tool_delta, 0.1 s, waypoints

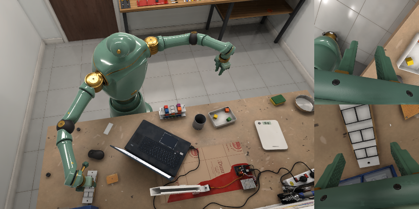R -395 1175 191, 0 100 0, 100 0 1, 78. L 442 1056 934, 0 100 0, 45 0 -89, 31. Base. Camera 2036, 0 85 53, 100 0 0

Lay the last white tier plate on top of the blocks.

R500494524500500499500 L500500499500500500500 B500500500
